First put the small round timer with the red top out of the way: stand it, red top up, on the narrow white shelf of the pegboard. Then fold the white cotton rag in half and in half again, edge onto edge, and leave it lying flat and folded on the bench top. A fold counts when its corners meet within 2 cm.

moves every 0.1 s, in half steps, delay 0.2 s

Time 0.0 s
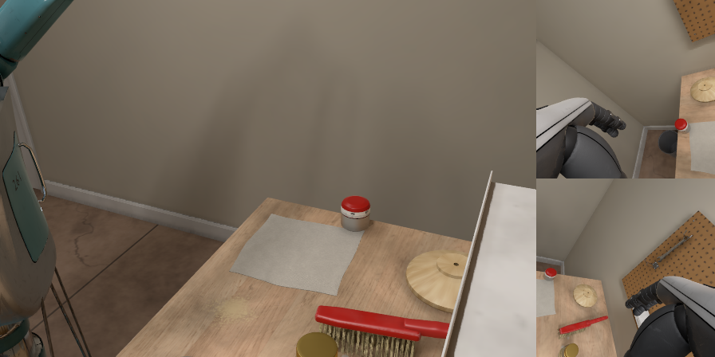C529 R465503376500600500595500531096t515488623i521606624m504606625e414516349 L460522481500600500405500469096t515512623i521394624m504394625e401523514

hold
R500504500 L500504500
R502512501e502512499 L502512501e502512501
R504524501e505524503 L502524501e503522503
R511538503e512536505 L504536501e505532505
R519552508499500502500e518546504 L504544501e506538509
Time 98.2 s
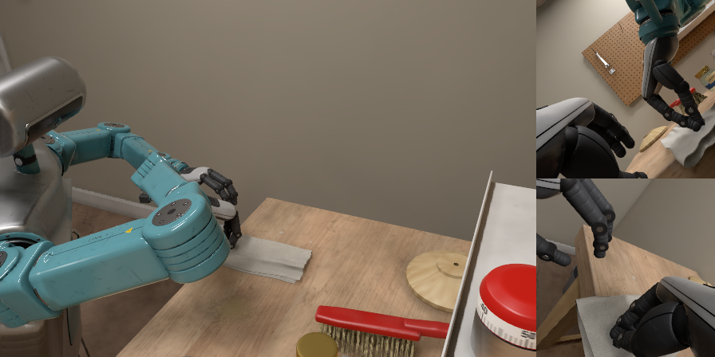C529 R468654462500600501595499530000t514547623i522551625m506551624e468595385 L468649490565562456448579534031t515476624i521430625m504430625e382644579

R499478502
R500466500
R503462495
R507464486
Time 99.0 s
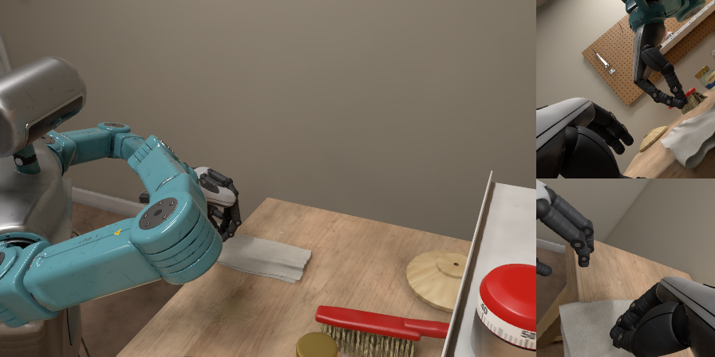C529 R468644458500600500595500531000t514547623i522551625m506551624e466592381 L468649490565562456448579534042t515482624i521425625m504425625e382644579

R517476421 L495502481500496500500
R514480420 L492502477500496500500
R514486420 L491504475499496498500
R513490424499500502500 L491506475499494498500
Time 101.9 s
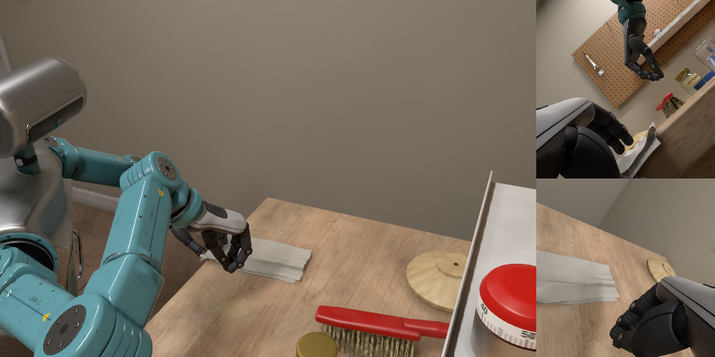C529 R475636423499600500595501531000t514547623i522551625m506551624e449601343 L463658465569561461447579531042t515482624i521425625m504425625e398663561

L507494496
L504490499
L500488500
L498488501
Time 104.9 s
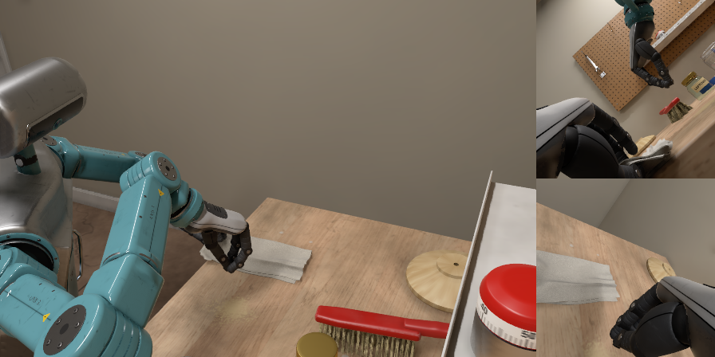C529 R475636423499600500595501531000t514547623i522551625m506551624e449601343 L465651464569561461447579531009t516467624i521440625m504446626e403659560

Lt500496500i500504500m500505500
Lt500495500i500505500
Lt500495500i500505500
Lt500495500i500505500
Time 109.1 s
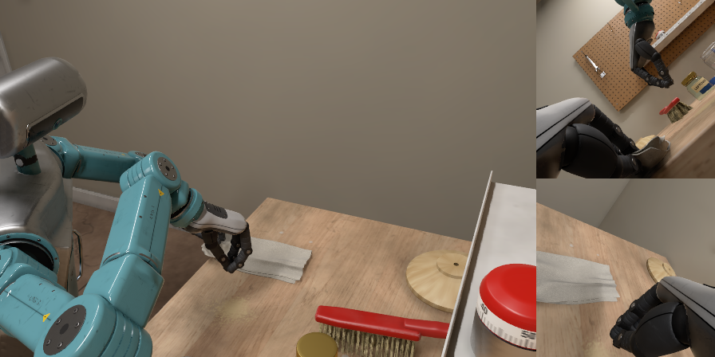C529 R475636423499600500595501531000t514547623i522551625m506551624e449601343 L465651464569561461447579531000t515459625i522449626m503452626e403659560

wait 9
R501500498 L502496499501498502500
R503500495 L505490497503498505500
R504500493 L507486494504500507500
R506500492500498500500 L509484496504498509500e528464497
R506498492 L510482497507498511500
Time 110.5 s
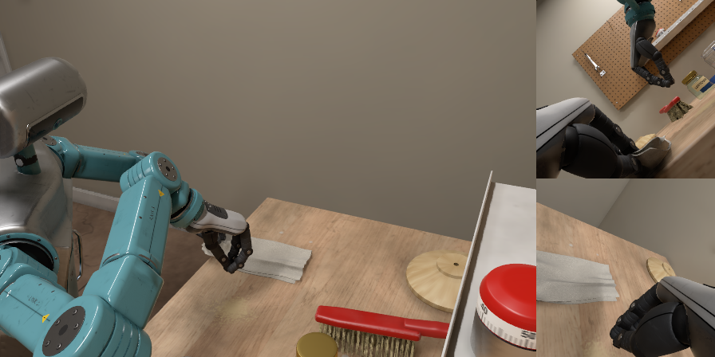C529 R475636423499600500595501531000t514547623i522551625m506551624e448601343 L466650464568563462446578531000t515459625i522449626m503452626e405658560

R506498492 L511480495507498513500
R504498493 L513480495507498513500
R504498491 L513480495507498513500
R503498489 L513480495507498513500
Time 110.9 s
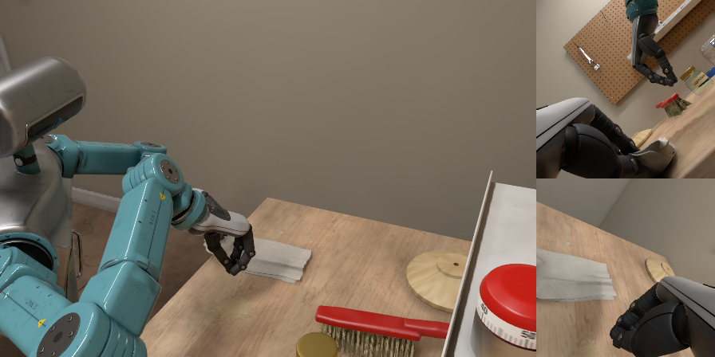C529 R477636421499600500595501532000t514547623i522551625m506551624e447602342 L467647463563569465439572534000t515459625i522449626m503452626e411650559

R505500488 L514478492505498513500
R508500490 L514480492505500513500
R508498490 L514484492507498513500
R506498490 L513486495507498513500
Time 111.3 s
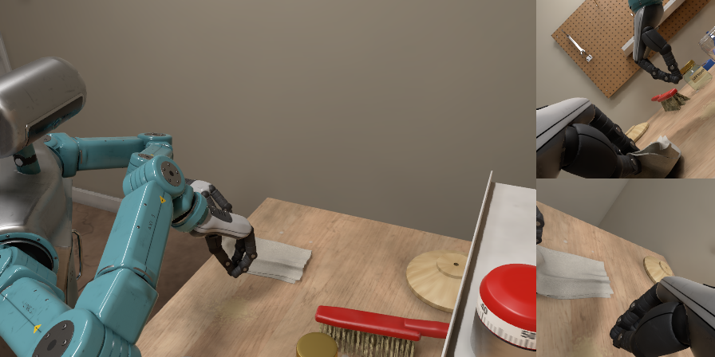C529 R478636419499600500595501532000t514547623i522551625m506551624e446603340 L470643461557577470433564536000t515459625i522449626m503452626e417642556

R506500490 L515484494507498513500
R506500492 L515484496505498513500
R506500492499500498500 L515486494505498513500
R506500490 L515486494505498513500
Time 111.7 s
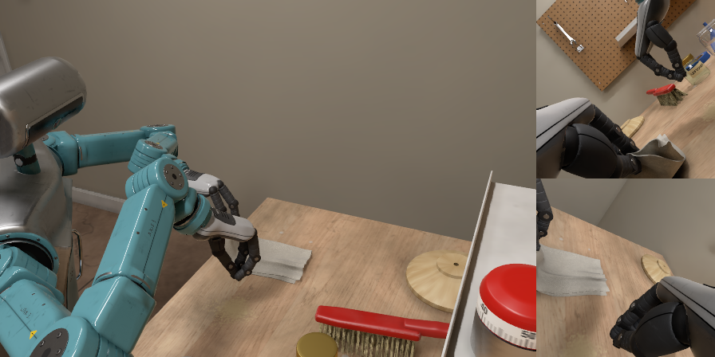C529 R479636417499600500595501531000t514547623i522551625m506551624e445605339 L473640460550583475426556539000t515459625i522449626m503452626e422634553

R506500490 L514484492507496511500
R506500490 L516484492507496511500
R506500490 L518486489505498513500e515464479
R506498490 L518486491505498513500
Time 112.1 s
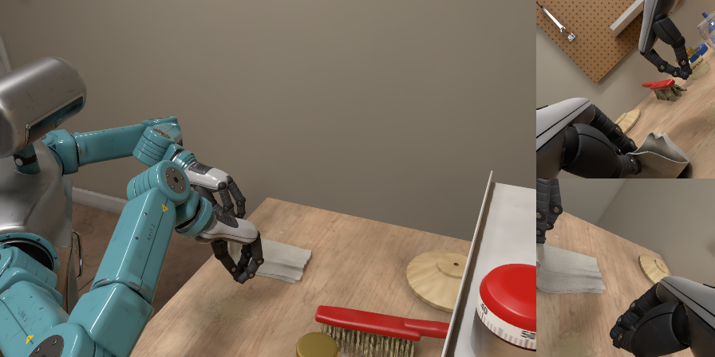C529 R480636415500600500595500531000t514547623i522551625m506551624e444606337 L476637459542588479421547539000t515459625i522449626m503452626e425628549

R506498490 L516488492505498513500
L516488492505498513500
R501500498 L518490491507496513500
R502500499 L519494493507496511500
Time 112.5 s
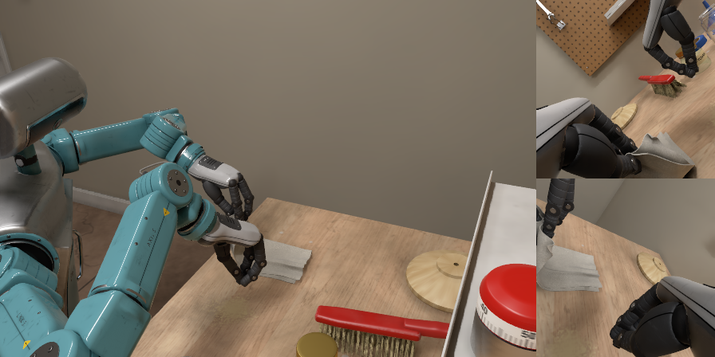C529 R482635413500600499595500531000t514547623i522551625m506551624e442607336 L479634457534593484416537540000t515459625i522449626m503452626e428621544

L518498491505498511500
R500500500 L518500491505498513500
L516500492505498513500
L518502491505498513500
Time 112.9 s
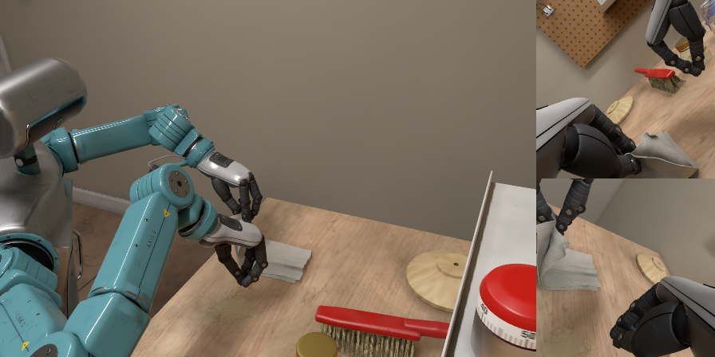C529 R482635412500600500595500531000t514547623i522551625m506551624e442607336 L483633456526596489412528540000t515459625i522449626m503452626e431617538

L521504492505498513500
L523508492505496511500
L523510492505496511500
L523512492505498513500e506484469
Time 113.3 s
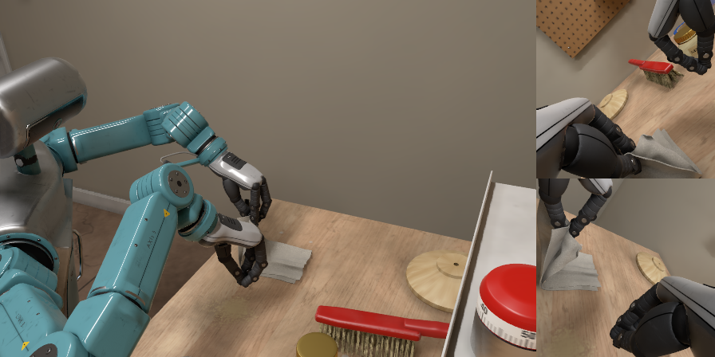C529 R482635412500600499595500531000t514547623i522551625m506551624e442607336 L486634454516599493410517539000t515459625i522449626m503452626e433614532

L522512490505498513500
L522514490505498511500e504482468
L520516491505496511500
L520516491505496513500e503484464
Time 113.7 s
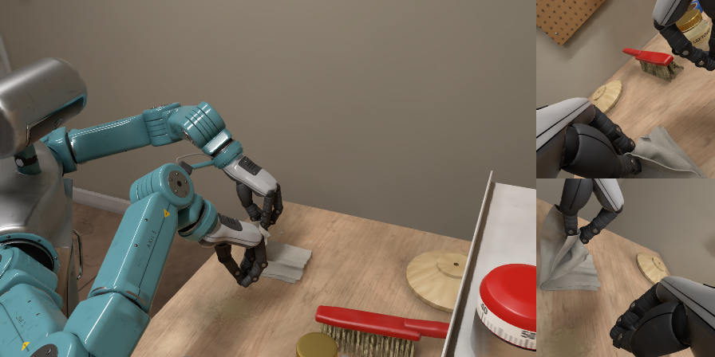C529 R482635412500600499595500531000t514547623i522551625m506551624e442607336 L491636452506600497408507538000t515459625i522449626m503452626e434612525

L522518490505498513500
L524520490505496511500e500484461
L522524488504496509500e500482461
L522524490503496510500e498486461
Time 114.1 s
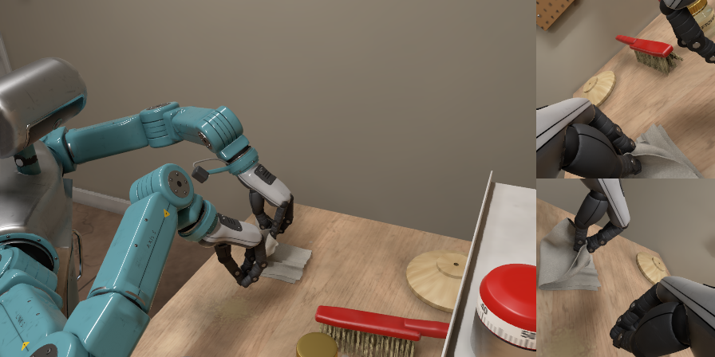C529 R482635412500600499595500531000t514547623i522551625m506551624e442607336 L495640450497600502407496536000t515459625i522449626m503451626e435609517

L523526492502496508500
L517520494502498506500e498494468
L509516496503498503500
L508506498
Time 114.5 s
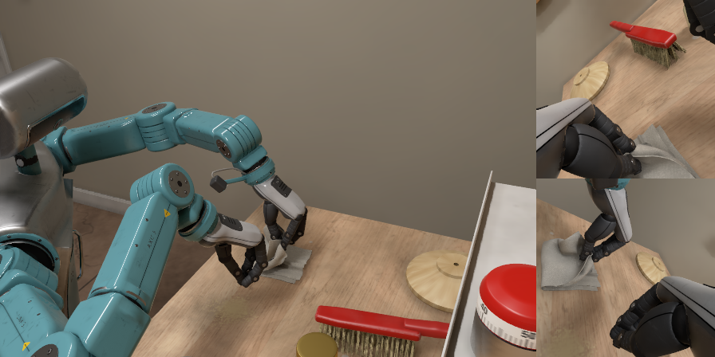C529 R482635412500600499595500531000t514547623i522551625m506551624e442607336 L500645448489599504406488533000t515459625i522449626m503451626e435606509

L504502499500500500500
L500500500
hold
hold
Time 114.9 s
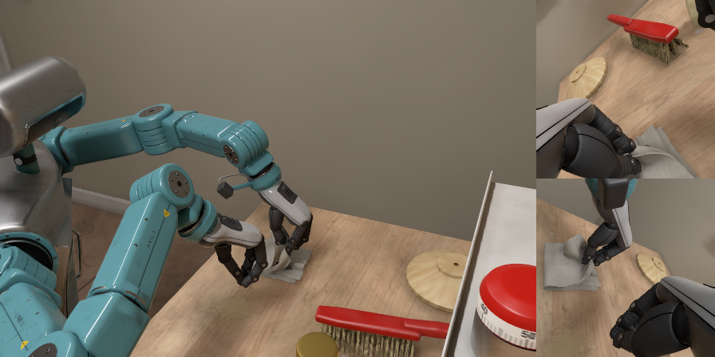C529 R482635412500600499595500531000t514547623i522551625m506551624e442607336 L501647448487599505406486532000t515458625i522449626m503451626e434606505

hold
hold
hold
hold
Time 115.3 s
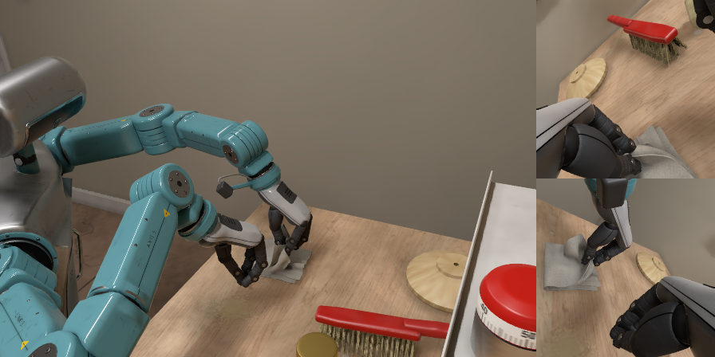C529 R482635412500600500595500531000t514547623i522551625m506551624e442607336 L501647447488599505406487532000t514458625i522449626m503451626e434606505

hold
hold
hold
hold
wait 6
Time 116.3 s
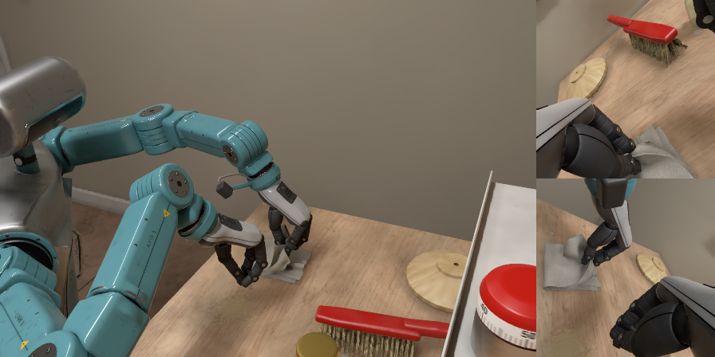C529 R482635412500600500595500531000t514547623i522551625m506551624e442607336 L501647447487599505406487532000t514458625i522449626m503451626e434606505

hold
hold
hold
hold
hold
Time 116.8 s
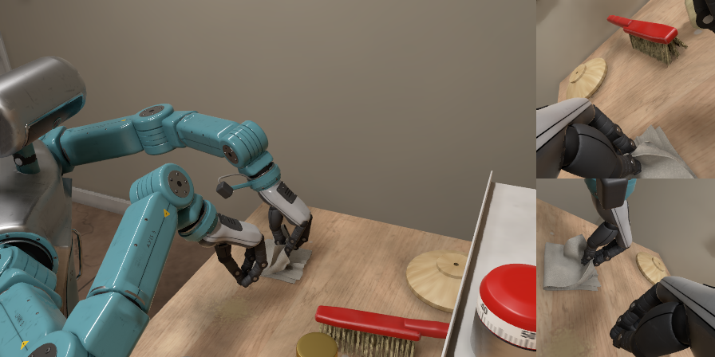C529 R482635412500600500595500531000t514547623i522551625m506551624e442607336 L501647447488599505406487532000t514459625i522449626m503451626e434606505

hold
hold
hold
hold
hold
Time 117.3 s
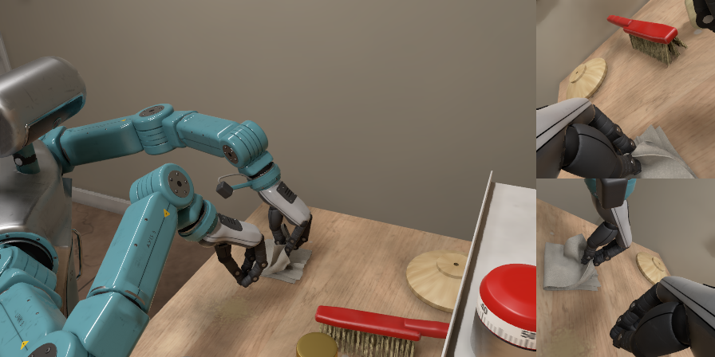C529 R482635412500600500595500531000t514547623i522551625m506551624e442607336 L501647448487599505406487532000t514459625i522449626m503451626e434606505

hold
hold
hold
hold
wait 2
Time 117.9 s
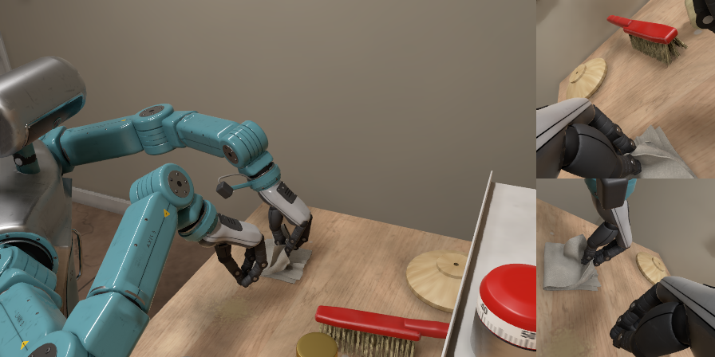C529 R482635412500600500595500531000t514547623i522551625m506551624e442607336 L501647447488599505406487532000t514459625i522449626m503451626e434606505

hold
hold
hold
hold
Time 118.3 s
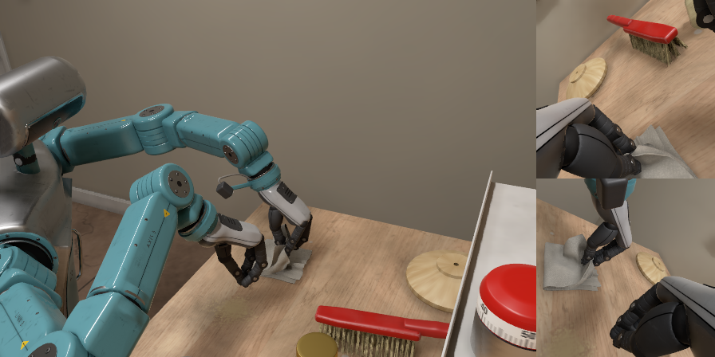C529 R482635412500600500595500531000t514547623i522551625m506551624e442607336 L501647447487599505406487532000t514459625i522449626m503451626e434606505

hold
hold
hold
hold
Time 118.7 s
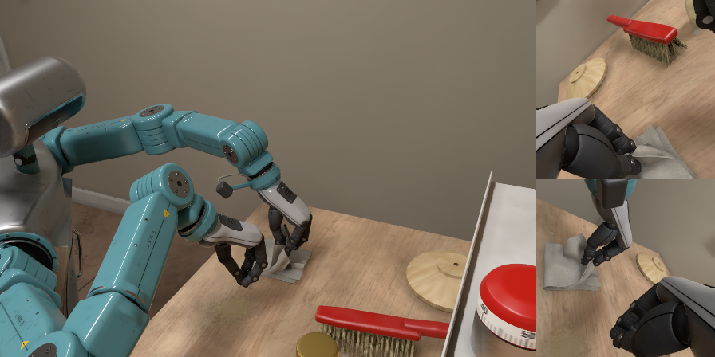C529 R482635412500600500595500531000t514547623i522551625m506551624e442607336 L501647447488599505406487532000t514459625i522449626m503451626e434606505

hold
hold
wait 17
L502500499501502502500
L504502499501504502500
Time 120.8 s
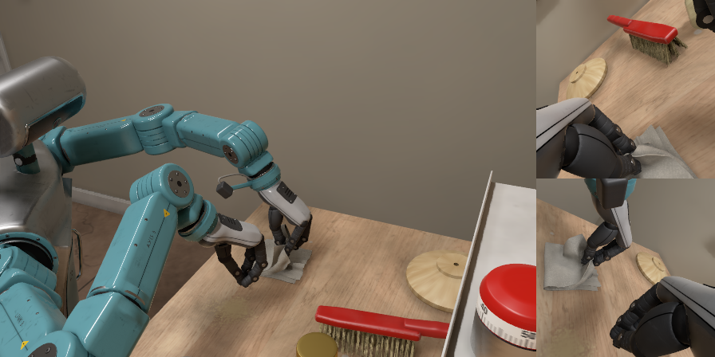C529 R482635412500600500595500531000t514547623i522551625m506551624e442607336 L501647447487599505406487532000t514459625i522450626m503451627e434606505

L505504497501506502500
L507506496500508500500
L507508496501510502500
L507510496501510502500
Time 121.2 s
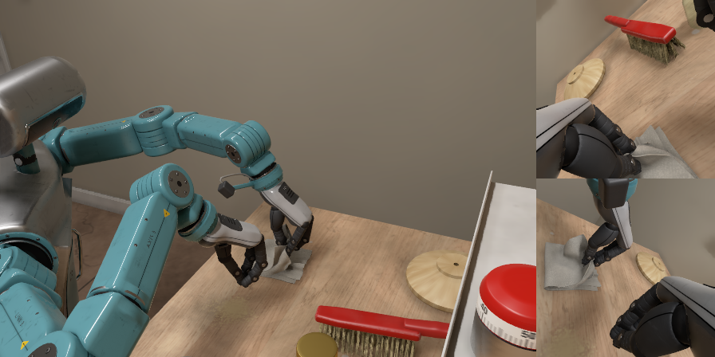C529 R482635412500600499595500531000t514547623i522551625m506551624e442607336 L502647447486599505407485535000t514459625i522450626m503451627e434607504

L509510496501510502500
L509510496501510502500
L509508496501510502500
L507508496502508499500
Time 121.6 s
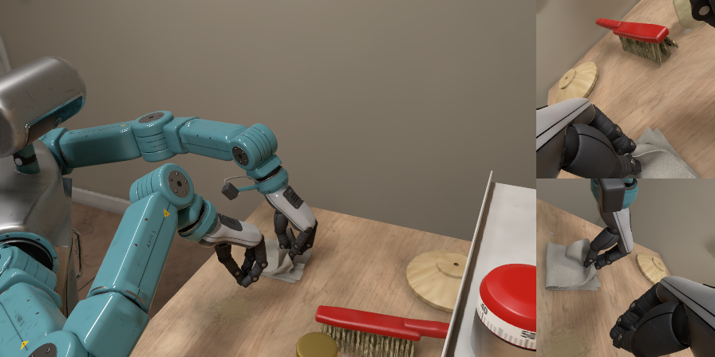C529 R482635412500600499595500531000t514547623i522551625m506551624e442607336 L503649446486599507410484541000t514459625i522450626m503451627e434608500

L503506495502506499500e496496485
L502504499500504500500
L502500499
Le499494498
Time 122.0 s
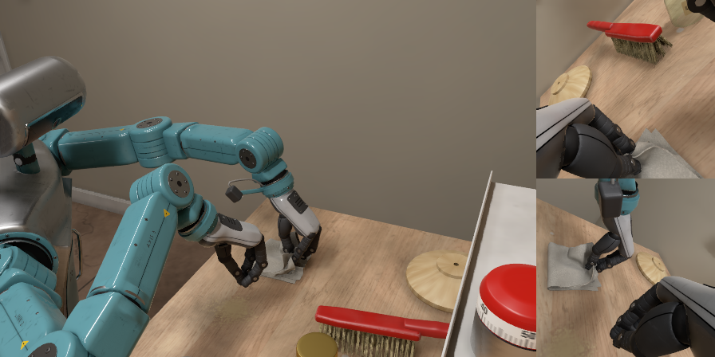C529 R482635413500600499595500531000t514547623i522551625m506551624e442607336 L505651446485599509413483546000t514459625i522449626m503451627e434609496

hold
hold
hold
hold
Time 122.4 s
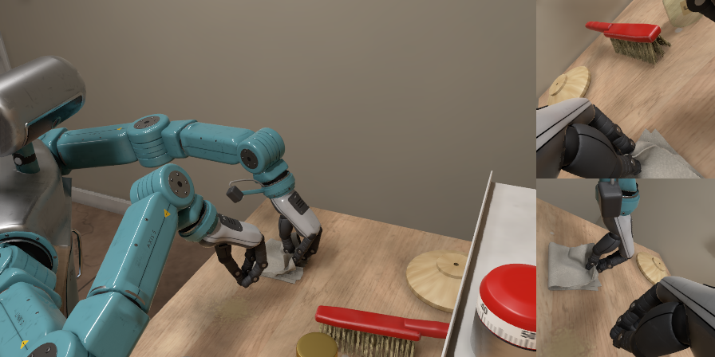C529 R482635412500600499595500531000t514547623i522551625m506551624e442607336 L505651445485599508413483547000t514459625i522449626m503451627e433608495

hold
hold
hold
hold
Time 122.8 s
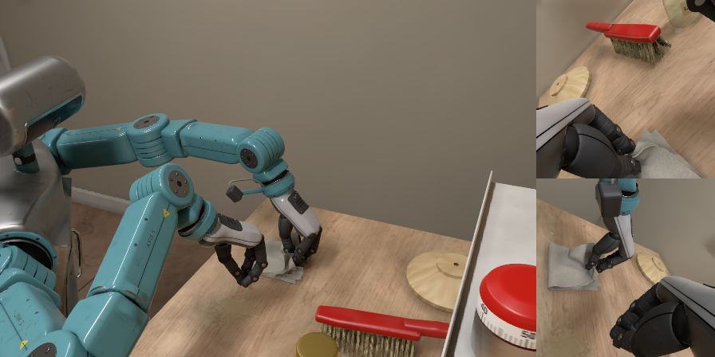C529 R482635412500600500595500531000t514547623i522551625m506551624e442607336 L505651445485599508413483547000t514459625i522450626m503451627e433608495

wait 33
L508498498496500491500t506464480i496525487m503514491
L513496495491502480500t504478489i498512494m502504495
L512496497488500476500t501505498i499491500m501484501
L508496498486500477500t501522500i500477500m500474501
L507496496485500475500t501525501i499476500m501477500
